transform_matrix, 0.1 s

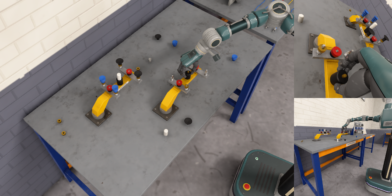R 658 27 997, 0 3 -100, 69 72 2, 25, tips 14 25 125, 24 65 126, 7 65 125, -10 43 56, -22 42 50. Base. Camera 361 972 2155, 29 -50 -82, -88 -48 -2
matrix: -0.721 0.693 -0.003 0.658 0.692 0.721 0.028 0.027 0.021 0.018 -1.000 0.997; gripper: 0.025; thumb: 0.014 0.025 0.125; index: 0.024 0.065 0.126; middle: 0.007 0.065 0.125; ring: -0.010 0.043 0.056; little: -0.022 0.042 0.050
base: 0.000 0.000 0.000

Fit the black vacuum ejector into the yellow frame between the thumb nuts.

matrix: -0.721 0.693 -0.003 0.658 0.692 0.721 0.027 0.028 0.021 0.018 -1.000 0.995; gripper: 0.010; thumb: 0.016 0.037 0.122; index: 0.023 0.057 0.124; middle: 0.006 0.061 0.123; ring: -0.011 0.044 0.056
